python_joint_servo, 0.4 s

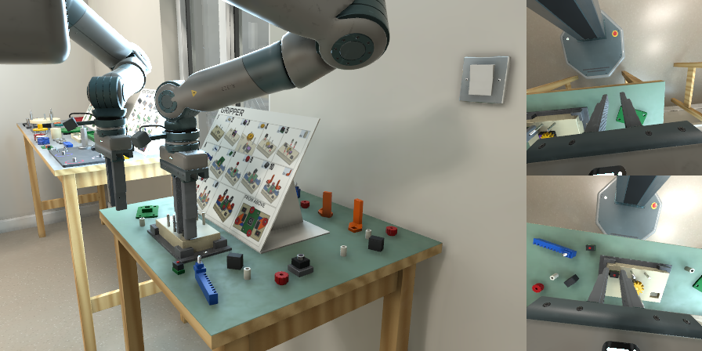R joints 71 19 -125 130 -132 74 -57, 307 -75 51, 0 0 -100, 1 100 0, 26. L joints 60 35 -124 143 -146 83 -58, 239 163 56, 0 0 -100, -5 100 0, 28. Torso joints 913. Base. Camera -1 -801 367, 55 80 -25, 83 -56 0
right.servo_j([1.244, 0.332, -2.181, 2.270, -2.300, 1.283, -0.988])
right.gripper.move(0.026)
left.servo_j([1.054, 0.605, -2.163, 2.487, -2.540, 1.456, -1.013])
left.gripper.move(0.028)
torso.move(0.913)
base.move(0.000, 0.000, 0.000)

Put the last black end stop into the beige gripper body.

right.servo_j([1.267, 0.338, -2.167, 2.305, -2.278, 1.300, -0.978])
